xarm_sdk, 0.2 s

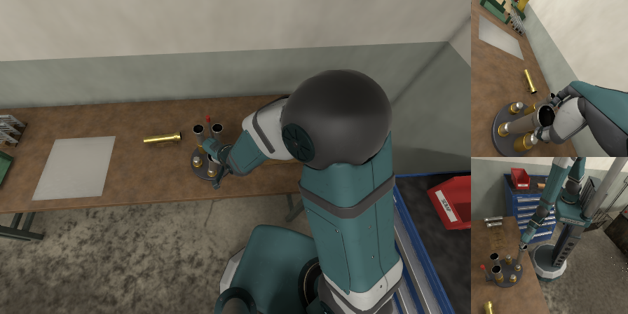R 313 429 1057, 20 12 -97, 39 90 19, 26, tips 16 18 124, 16 74 125, 7 45 63. Base. Camera 0 201 1737, 44 20 -88, 42 -91 0
arm.set_servo_cartesian([313.1, 428.7, 1057.5, 169.0, 7.8, 155.3])
arm.set_gripper_position(230)
arm.move_thumb(15.6, 18.5, 124.3)
arm.move_index(15.7, 74.0, 125.3)
arm.move_middle(6.6, 44.8, 62.7)
base.move(0.0, 0.0, 0.0)

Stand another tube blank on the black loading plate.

arm.set_servo_cartesian([306.9, 430.7, 1046.3, 168.7, 7.6, 155.6])
arm.set_gripper_position(94)
arm.move_thumb(16.3, 35.0, 121.3)
arm.move_index(17.3, 56.8, 121.4)
arm.move_middle(6.6, 44.8, 62.6)
base.move(0.1, 0.0, 0.0)
